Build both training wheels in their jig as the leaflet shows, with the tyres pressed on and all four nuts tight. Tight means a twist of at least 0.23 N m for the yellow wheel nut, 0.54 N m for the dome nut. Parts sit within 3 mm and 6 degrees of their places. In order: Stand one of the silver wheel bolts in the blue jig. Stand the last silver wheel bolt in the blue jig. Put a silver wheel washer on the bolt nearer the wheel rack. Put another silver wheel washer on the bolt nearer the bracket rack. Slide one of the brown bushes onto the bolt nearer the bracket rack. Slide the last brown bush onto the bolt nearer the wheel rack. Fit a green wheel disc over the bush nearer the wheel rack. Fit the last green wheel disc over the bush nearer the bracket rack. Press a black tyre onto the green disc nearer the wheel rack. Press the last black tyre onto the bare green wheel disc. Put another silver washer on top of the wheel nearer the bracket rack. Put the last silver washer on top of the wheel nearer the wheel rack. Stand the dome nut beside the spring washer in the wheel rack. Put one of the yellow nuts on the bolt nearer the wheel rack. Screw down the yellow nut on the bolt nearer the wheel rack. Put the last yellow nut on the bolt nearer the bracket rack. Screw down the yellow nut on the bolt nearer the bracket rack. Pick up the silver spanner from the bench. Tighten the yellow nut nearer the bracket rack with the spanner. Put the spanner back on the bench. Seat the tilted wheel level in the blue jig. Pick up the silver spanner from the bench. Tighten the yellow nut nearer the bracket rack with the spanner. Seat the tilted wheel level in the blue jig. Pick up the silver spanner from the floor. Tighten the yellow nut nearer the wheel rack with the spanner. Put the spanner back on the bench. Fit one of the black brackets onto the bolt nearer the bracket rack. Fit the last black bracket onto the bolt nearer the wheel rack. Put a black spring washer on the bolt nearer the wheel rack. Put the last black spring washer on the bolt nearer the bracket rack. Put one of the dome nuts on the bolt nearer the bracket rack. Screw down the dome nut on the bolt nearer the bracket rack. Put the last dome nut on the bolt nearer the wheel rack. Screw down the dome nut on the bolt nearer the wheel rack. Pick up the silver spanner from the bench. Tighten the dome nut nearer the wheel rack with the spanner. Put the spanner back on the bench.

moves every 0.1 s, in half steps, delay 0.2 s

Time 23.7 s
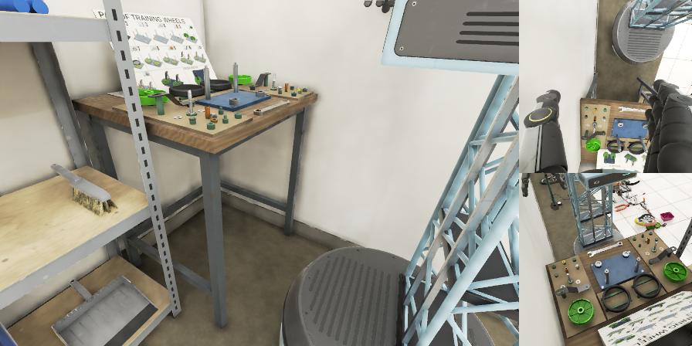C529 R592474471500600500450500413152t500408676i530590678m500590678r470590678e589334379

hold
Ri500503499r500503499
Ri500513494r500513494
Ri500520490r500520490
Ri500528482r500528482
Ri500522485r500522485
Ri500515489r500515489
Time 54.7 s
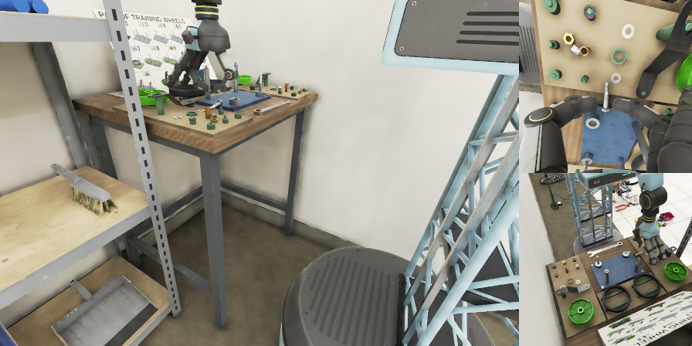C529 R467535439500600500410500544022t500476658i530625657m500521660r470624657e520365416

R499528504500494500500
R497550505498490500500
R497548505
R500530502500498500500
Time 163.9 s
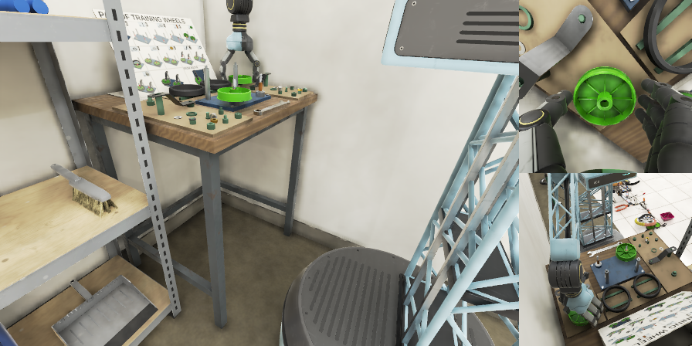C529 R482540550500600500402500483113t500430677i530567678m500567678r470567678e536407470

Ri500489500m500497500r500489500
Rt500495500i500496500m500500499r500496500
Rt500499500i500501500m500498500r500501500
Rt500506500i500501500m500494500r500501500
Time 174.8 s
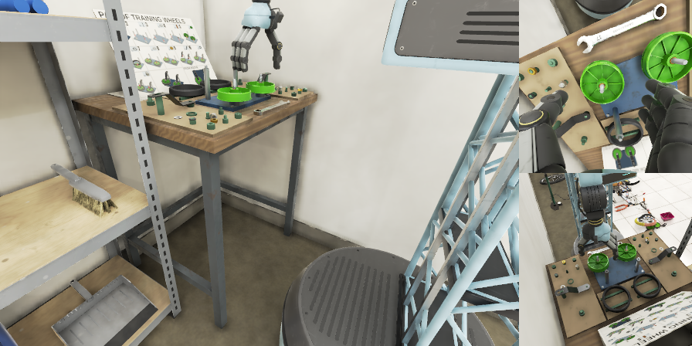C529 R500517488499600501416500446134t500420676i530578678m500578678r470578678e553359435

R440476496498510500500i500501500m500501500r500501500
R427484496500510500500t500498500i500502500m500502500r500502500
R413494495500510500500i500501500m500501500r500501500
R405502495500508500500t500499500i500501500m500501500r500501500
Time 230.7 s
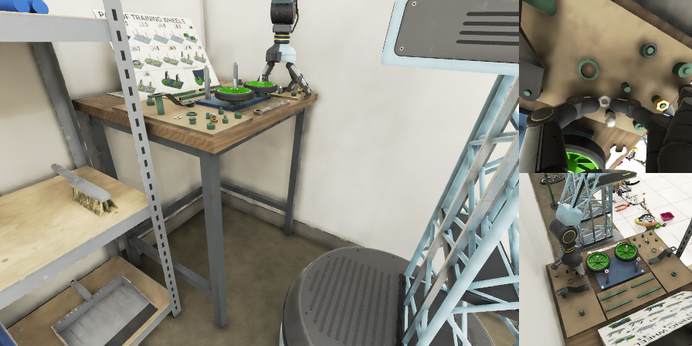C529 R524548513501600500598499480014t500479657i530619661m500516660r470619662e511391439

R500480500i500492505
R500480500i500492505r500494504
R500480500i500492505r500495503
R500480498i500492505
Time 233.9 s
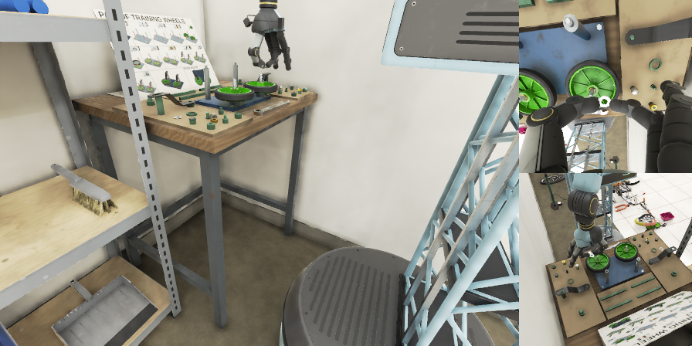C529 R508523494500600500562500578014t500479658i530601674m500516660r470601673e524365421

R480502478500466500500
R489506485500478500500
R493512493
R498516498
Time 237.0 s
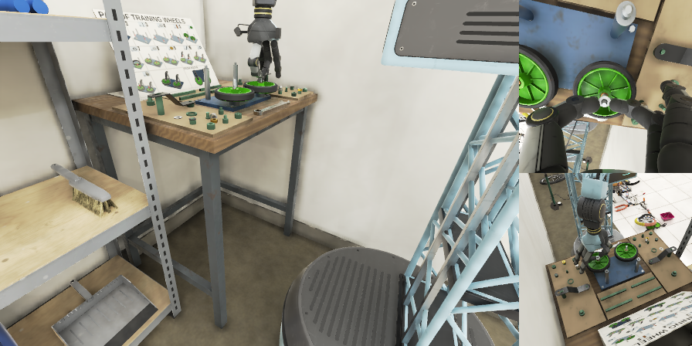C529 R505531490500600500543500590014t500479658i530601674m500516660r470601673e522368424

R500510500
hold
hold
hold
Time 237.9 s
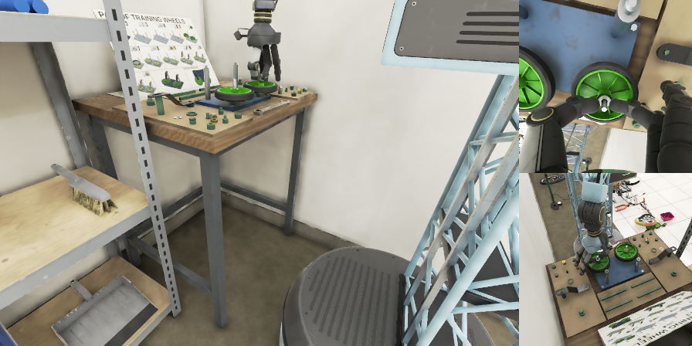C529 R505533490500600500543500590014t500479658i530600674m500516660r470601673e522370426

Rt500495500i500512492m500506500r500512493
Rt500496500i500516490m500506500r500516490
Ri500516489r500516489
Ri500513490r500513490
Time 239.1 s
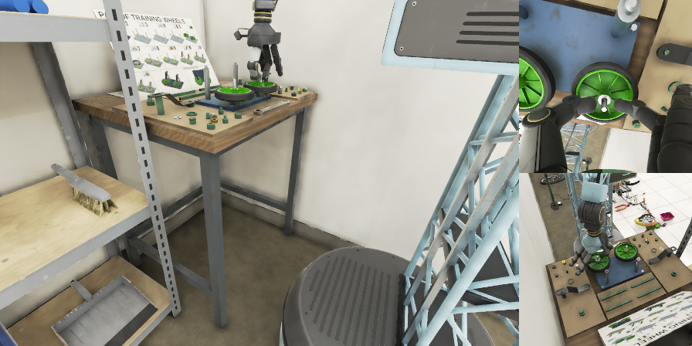C529 R505533490500600500543500590026t500474657i530621660m500524660r470624657e522370426

R500468500i500505496
R500458500i500505496
R500460498500496500500i500504496
R494462489500484500500
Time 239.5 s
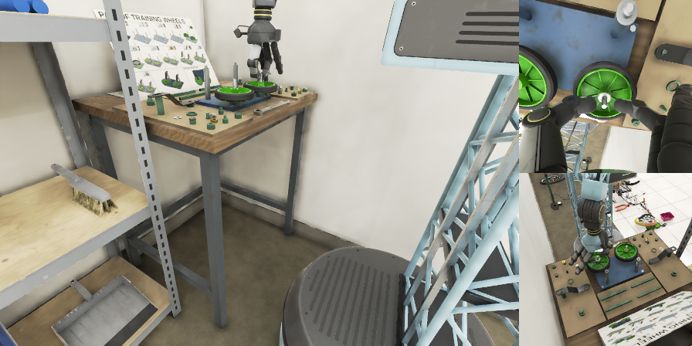C529 R505529490500600500543500590027t500474657i530622659m500524660r470624657e523367423

R489460482500472500500
R486458477500464500500i500504496
R486462477500462500500
R485476474500462500500
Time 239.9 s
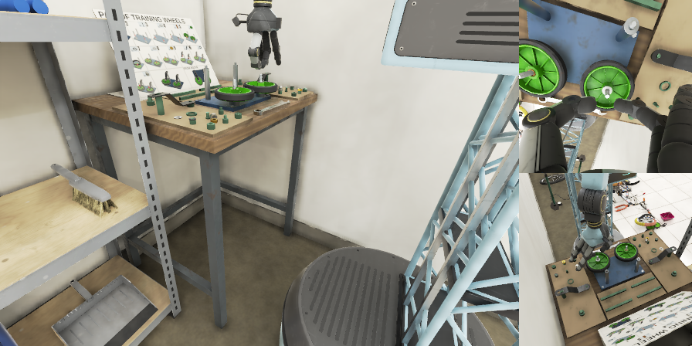C529 R503521487500600500530500595027t500474657i530621660m500524660r470624657e528361418

R483490472498462500500
R481498472498460500500
R481498472500460500500
R482498470500460500500
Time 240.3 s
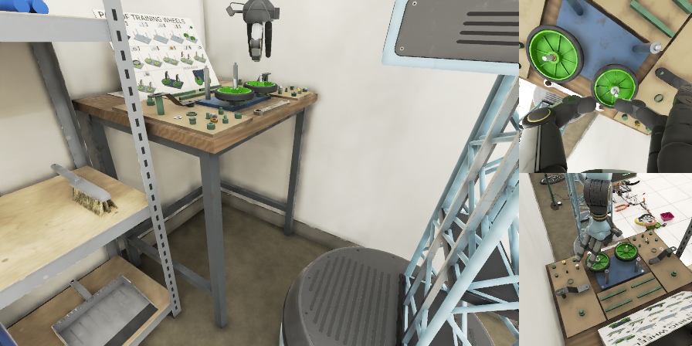C529 R500517482500600500503500600027t500474657i530622659m500524660r470624657e531358415

R480498469500460500500
R479498471500462500500
R479498471500462500500
R481498472500460500500
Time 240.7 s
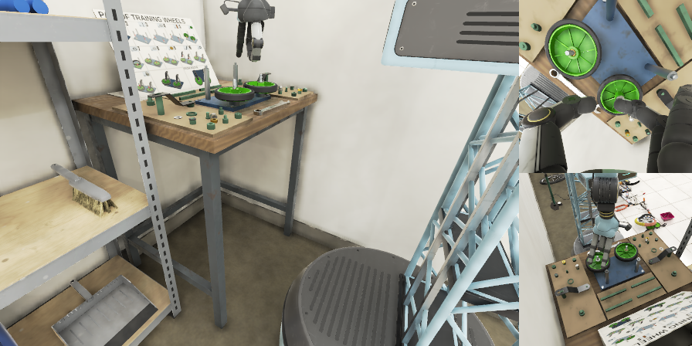C529 R496517476500600500475500597027t500474657i530622659m500524660r470624657e532356414

R481498472500460500500
R483498472498460500500
R482498470498460500500
R481500472500460500500
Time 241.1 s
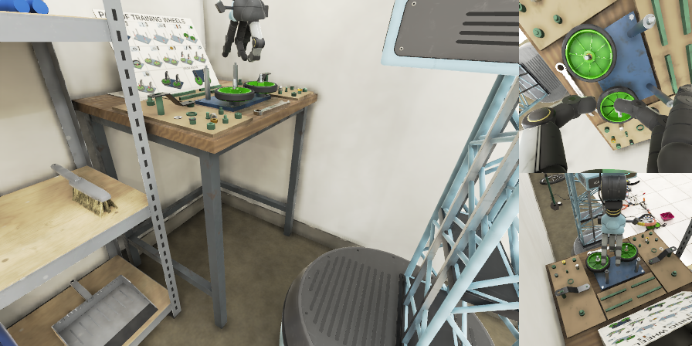C529 R492516470500600501449499586027t500474657i530622659m500524660r470624657e534355413

R479500471500462500500
R480498469500462500500
R481498472500460500500
R482498470500460500500
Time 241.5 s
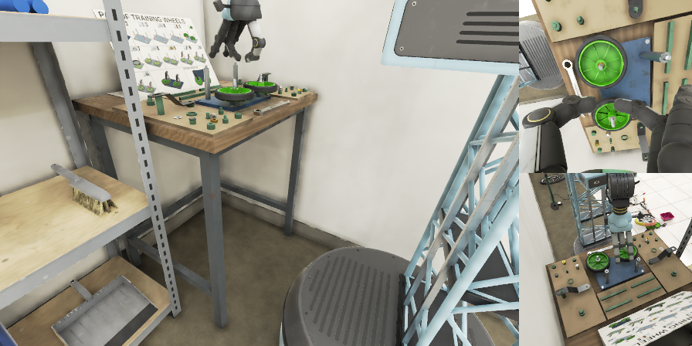C529 R488516464500600500427500568027t500474657i530622659m500524660r470624657e534354412

R482498470500460500500
R482498470500460500500
R483498472500460500500
R481498472498462500500
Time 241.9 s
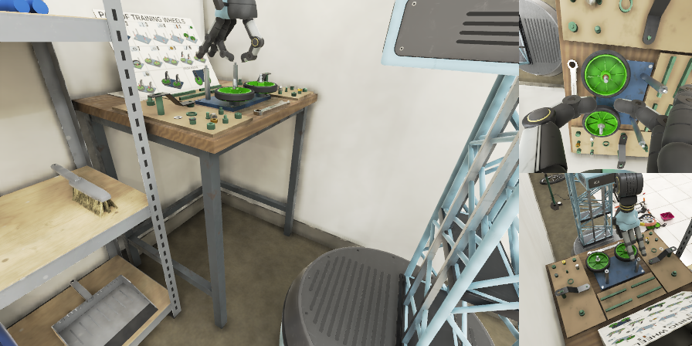C529 R484516458500600501410500544027t500474657i530622659m500524660r470624657e535354411

R481498472498462500500
R481498472500460500500
R480498469500460500500
R477500471500462500500e495500495
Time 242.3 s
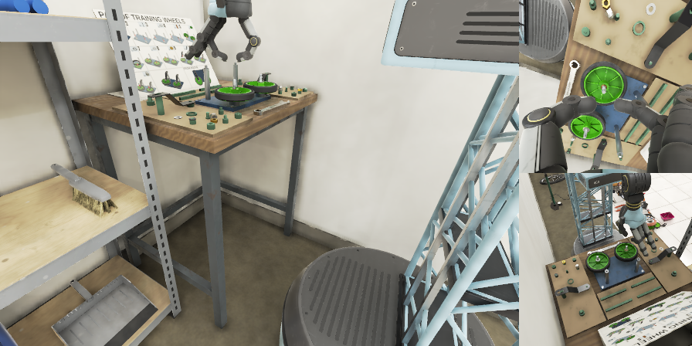C529 R480515452500600500402500518027t500474657i530622659m500524660r470624657e536353410

R477504473500462500500
R477506475498462502500
R477504475498462502500
R477504475500462500500
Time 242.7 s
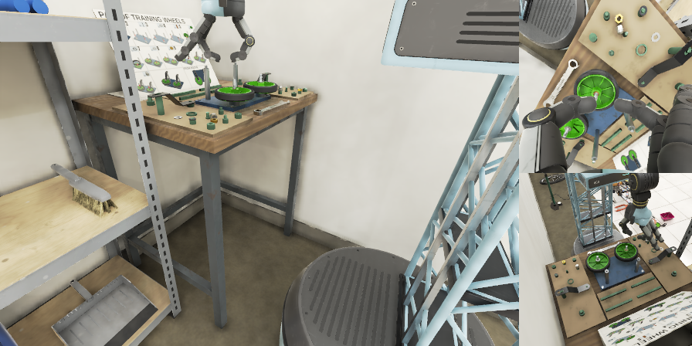C529 R476516446500600501401500490027t500474657i530622659m500524660r470624657e535354410

R477504473500462500500
R477504473500464500500
R476502477500464500500
R477502475500462500500
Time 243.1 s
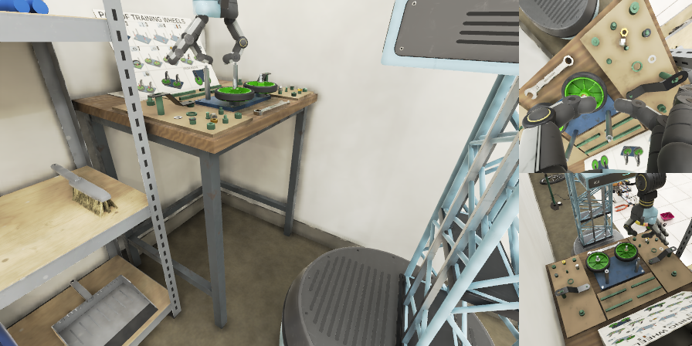C529 R471516441500600500407500463027t500474657i530622659m500524660r470624657e533355411

R477504475500462500500
R478506475500462502500
R477506475500462502500
R477504473500462500500
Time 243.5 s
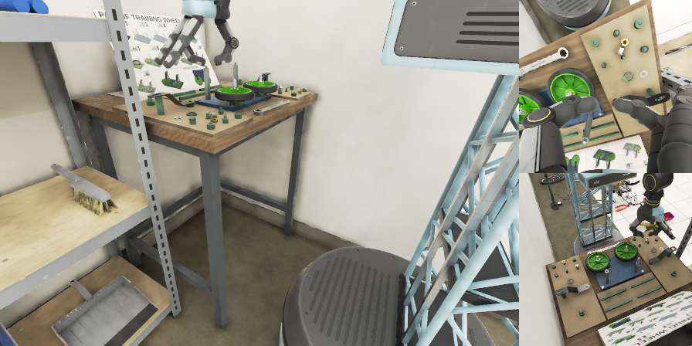C529 R466517436500600500420500440027t500474657i530622659m500524660r470624657e532356412

R477504475500462500500
R477504475500462500500
R476504477500464500500
R475504474500464500500
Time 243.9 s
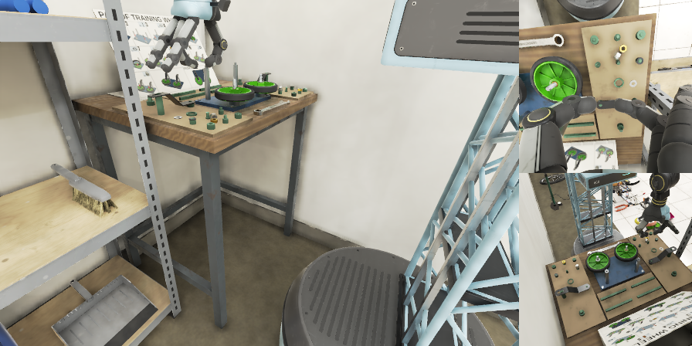C529 R461518431500600500439500420027t500474657i530622659m500524660r470624657e530357413

R477506475500462500500
R475514474500464500500
R474522476498468500500
R472528476498470500500
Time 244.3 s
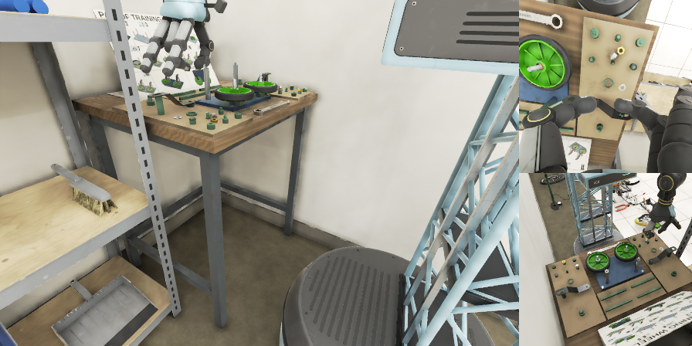C529 R457519425500600501463501407027t500474657i530622659m500524660r470624657e527360414

R472530476500470502500
R473530474500470502500
R473530474500472502500
R481538484500482500500
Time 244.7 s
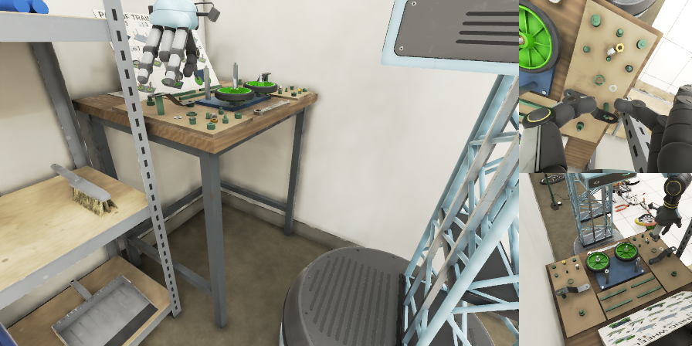C529 R451525420500600500484500401027t500474657i530622659m500524660r470624657e521365417

R491546494
R496552497
R496550497
R498532500
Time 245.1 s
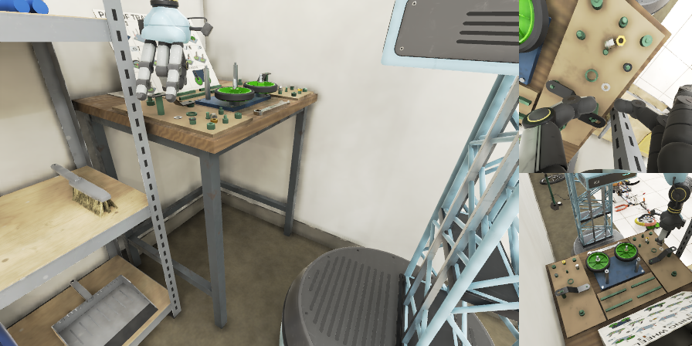C529 R448533418501600500494500400027t500474657i530622659m500524660r470624657e514371418

hold
hold
hold
hold
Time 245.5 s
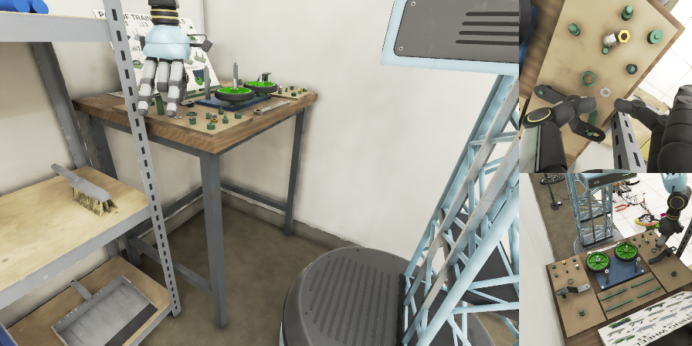C529 R447539417500600500494500400027t500474657i530622659m500524660r470624657e512373419

hold
R498510498
R499522496
R499528496500498500500
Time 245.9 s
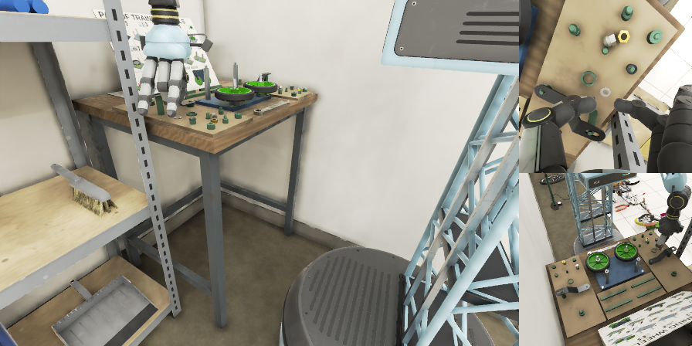C529 R447539417500600500494500400027t500474657i530622659m500524660r470624657e511374419

R498526500
R500520502
R500514502
R500508500
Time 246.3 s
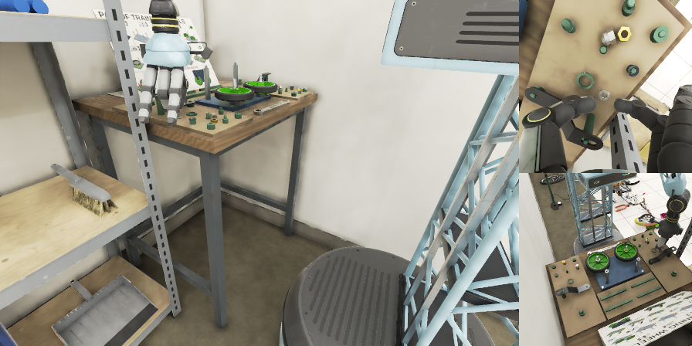C529 R447544417500600500495500400027t500474657i530622659m500524660r470624657e508377419

R500508500
R500510500
R500510500
R500510498
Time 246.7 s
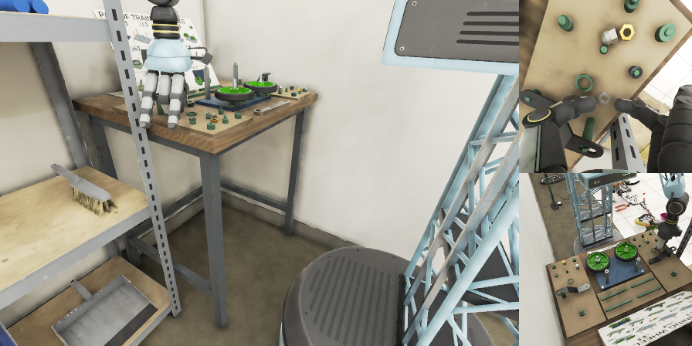C529 R447546417500600500495500400027t500474657i530622659m500524660r470624657e507378419

R500508498
R500506500
hold
hold
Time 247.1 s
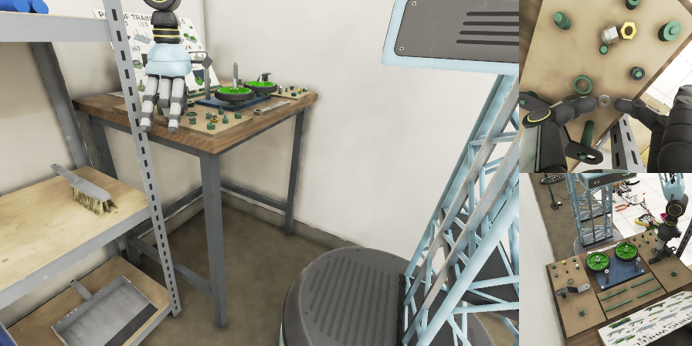C529 R447548417500600500495500400026t500474657i530622659m500524660r470624657e506379419

Rt500503500i500503498m500497500
Rt500505501m500496501
hold
Rm500496500
Rt500503500m500495500
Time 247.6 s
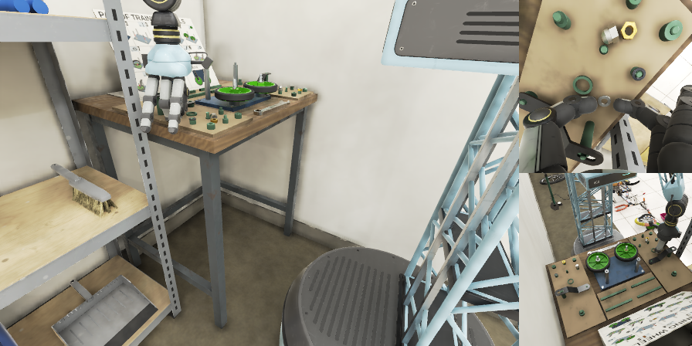C529 R447548417500600500495500400021t500477658i530624658m500521660r470624657e506379419

Rt500503500m500495500
Rt500503500m500495500
Rt500499500m500499500
Rt500501499i500498502m500497498r500499501
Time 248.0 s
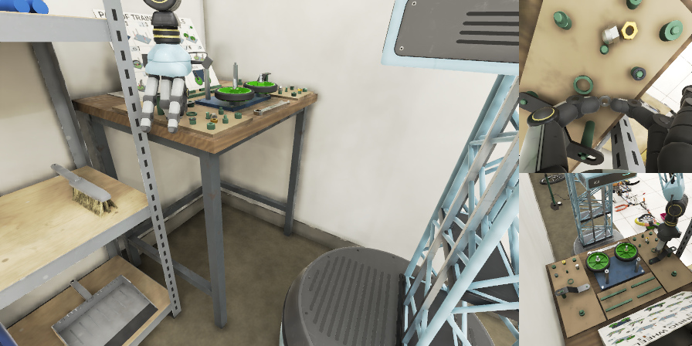C529 R447548417500600500495500400014t500479658i530624657m500517660r470624657e506379419

Rt500502498i500493506m500495497r500494505
R500500500r500493506
R500492500t500503499i500492506r500492506
R500484500i500492506r500492506
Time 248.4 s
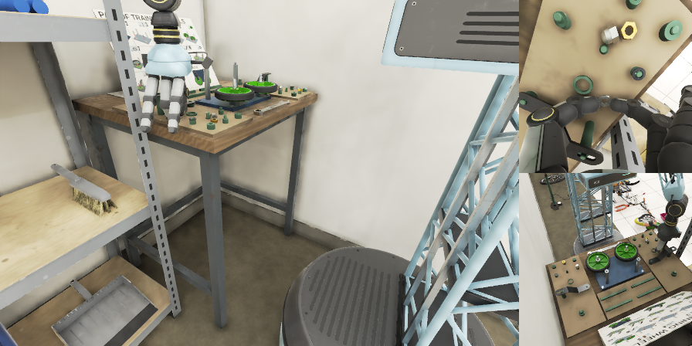C529 R447548417500600500495500400014t500479658i530621660m500516660r470621660e506379419

R500480498i500492506m500495498r500492506
R500480498i500492505r500492505
R500480500i500492505r500492505
R500478502i500493504
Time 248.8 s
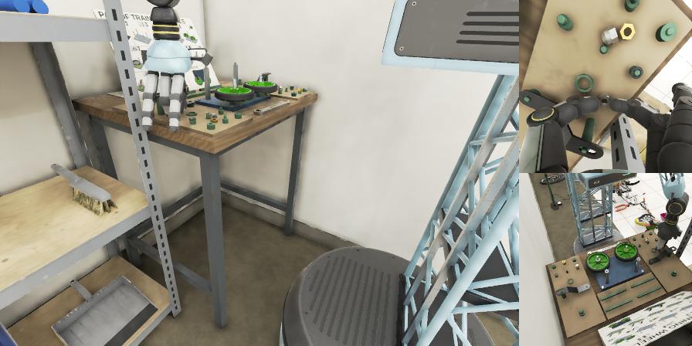C529 R447545417500600500495500400014t500479658i530612667m500516660r470612667e508377419

R502480502i500492504r500493504
R500480500
R500480500
R500482500
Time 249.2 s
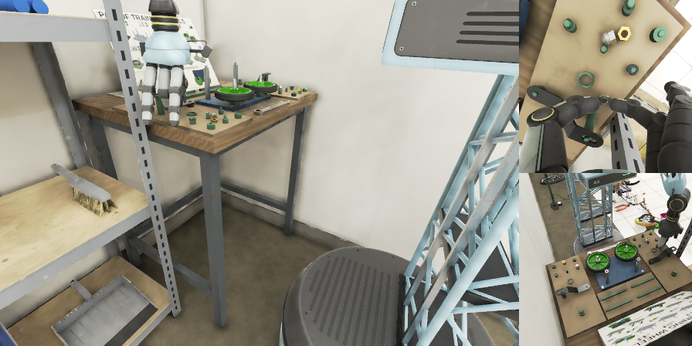C529 R447541417500600500495500400014t500479658i530603672m500516660r470604672e510375419

hold
hold
hold
R509466504
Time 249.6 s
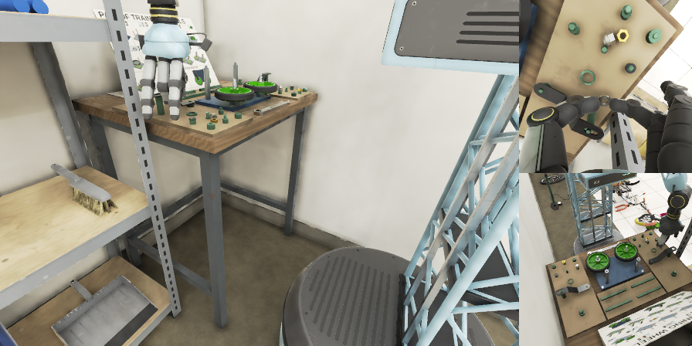C529 R447538417500600500495500400014t500479658i530600673m500516660r470601673e512373418

R520434512
R534434525500504500500
R542460537500506500500
R544478544500506500500
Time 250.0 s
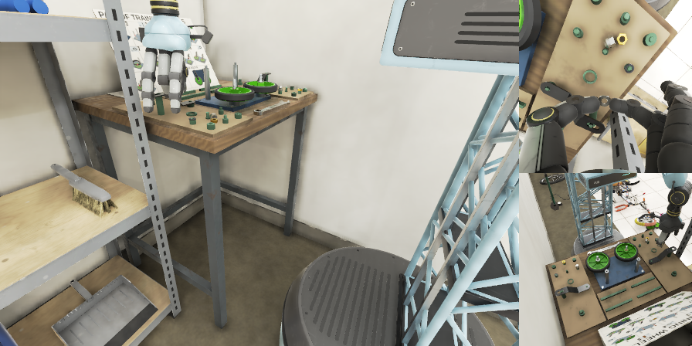C529 R449530418500600500495500400014t500479658i530600673m500516660r470601673e519367418

R544476546500506500500
R544474546500506500500
R543478548498508498500e539480508
R552488557498506498500
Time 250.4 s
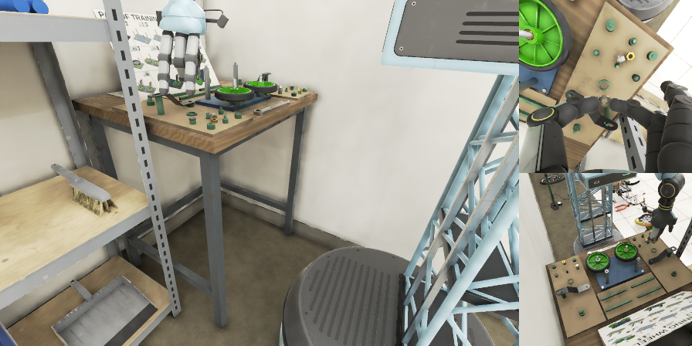C529 R458525427499600500490500400014t500479658i530600673m500516660r470601673e529362421

R558496565500506498500
R563502572500506500500
R563504572500506500500
R563504572
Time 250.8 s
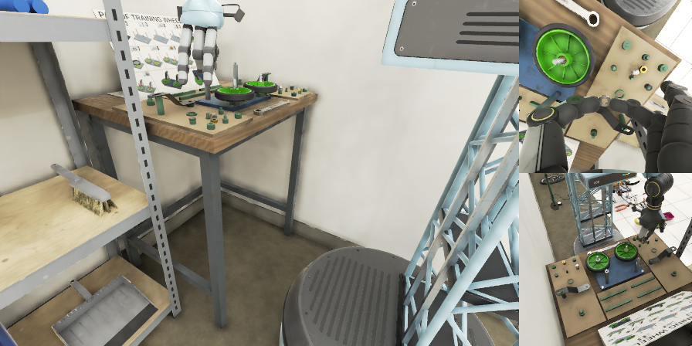C529 R469522439500600500486500401014t500479658i530600673m500516660r470601673e537360425

R560504567500504498500
R540506545
R518510520
R504512503502500500500
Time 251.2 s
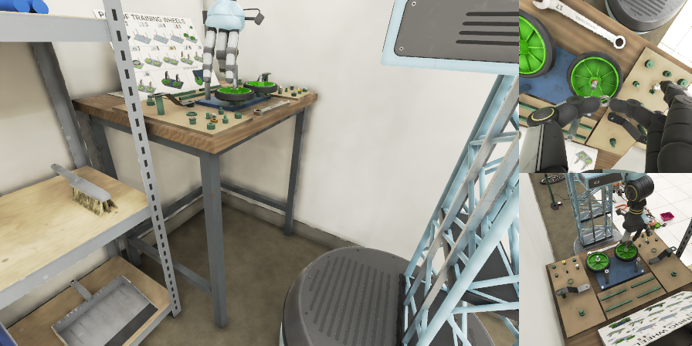C529 R481523453500600499483500402014t500479658i530600673m500516660r470601673e544360430

R502510500
R502510502
R502510502
hold
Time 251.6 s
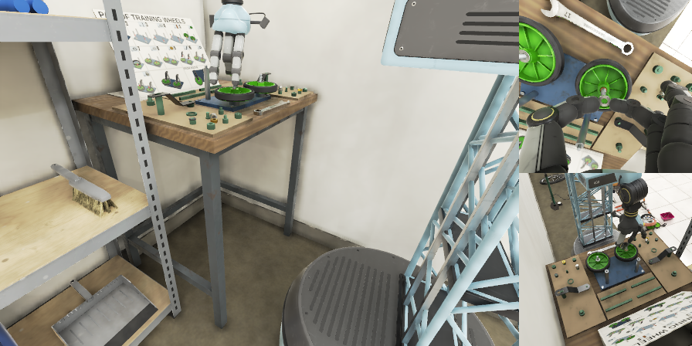C529 R482525454500600500483500402014t500479658i530600673m500516660r470601673e543361431

hold
hold
R500500502
hold
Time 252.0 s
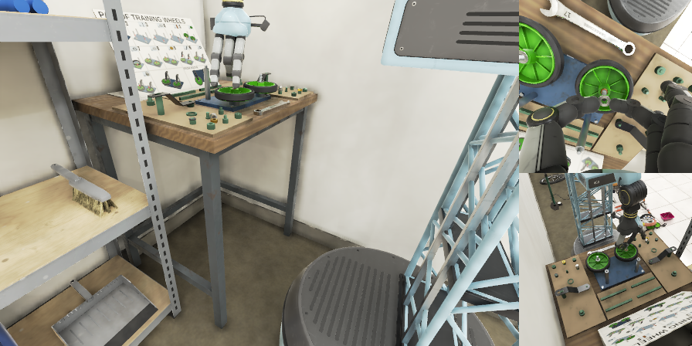C529 R482526455500600500483500402014t500479658i530600673m500516660r470601673e542361431

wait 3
R502502500
R502506500
R502508500
R500508500
R500506500
